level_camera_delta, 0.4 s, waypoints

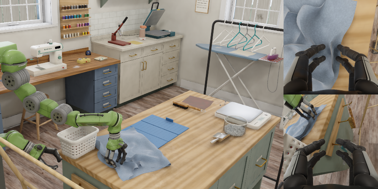R -403 988 1491, 85 53 -1, -31 48 -82, 28, tips 19 -22 146, 18 22 147, -18 22 147, -18 -22 147. L -93 999 1536, 8 99 -8, -71 0 -70, 29, tips 18 23 146, 18 -22 146, -18 -22 146, -18 22 146. Camera 1924, 2 36 93, 100 -5 0

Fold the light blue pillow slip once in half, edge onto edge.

R500500500500500500501t500500500i500500500m500500500r500500500 L503462500500500499521t500509501i500489500m500489500r500510501
